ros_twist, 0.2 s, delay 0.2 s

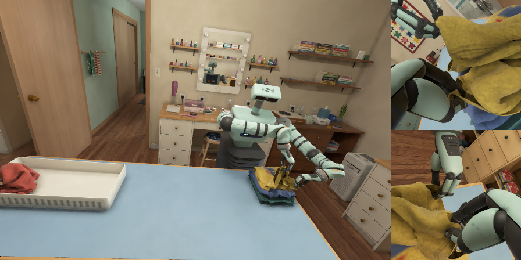R 554 10 984, -16 -8 -98, 87 46 -18, 0, tips 13 39 101, 19 47 105, 4 45 104. L 609 90 905, 0 -37 -93, 0 93 -37, 0, tips 14 -39 102, 19 -49 105, 6 -41 102. Base. Camera 1303 -602 1514, -91 12 -41, 8 99 11

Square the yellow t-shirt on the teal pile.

right_twist: {linear: {x: 0.000, y: 0.000, z: 0.000}, angular: {x: 0.00, y: 0.00, z: 0.00}}
right_gripper: {position: 0.000}
right_thumb: {thumb_x: 0.000, thumb_y: 0.000, thumb_z: 0.000}
right_index: {index_x: 0.000, index_y: 0.000, index_z: 0.000}
right_middle: {middle_x: 0.000, middle_y: 0.000, middle_z: 0.000}
left_twist: {linear: {x: 0.000, y: 0.000, z: 0.000}, angular: {x: 0.00, y: 0.00, z: 0.00}}
left_gripper: {position: 0.000}
left_thumb: {thumb_x: 0.000, thumb_y: 0.000, thumb_z: 0.000}
left_index: {index_x: 0.000, index_y: 0.000, index_z: 0.000}
left_middle: {middle_x: 0.000, middle_y: 0.000, middle_z: 0.000}
cmd_vel: {linear: {x: 0.000, y: 0.000}, angular: {z: 0.00}}
